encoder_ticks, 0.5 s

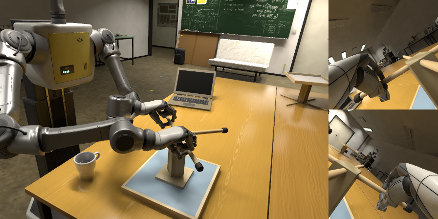R joints 42 41 -44 91 54 -18 5, 788 -108 209, 45 46 -77, 56 52 64, 1, tips 18 39 122, 19 64 123, 7 49 68, -11 47 60. L joints 38 -2 -52 83 -52 -114 83, 636 44 209, 46 45 -76, -51 -57 -65, 1, tips 18 -39 122, 20 -64 124, 7 -48 68, -12 -46 60. Torso joints 709. Base. Camera 997 -680 612, -44 81 -39, 87 50 5
2530,2510,1545,3089,2660,1841,2108,1,18,39,122,19,64,123,7,49,68,-11,47,60,2483,2031,1461,2992,1458,755,2988,1,18,-39,122,20,-64,124,7,-48,68,-12,-46,60,709,0,0,2048

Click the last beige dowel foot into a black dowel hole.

2532,2512,1543,3086,2665,1844,2106,5,18,36,122,19,67,124,7,49,68,-11,47,60,2481,2032,1461,2996,1458,755,2986,5,18,-36,122,20,-67,124,7,-48,68,-12,-46,61,709,0,0,2048
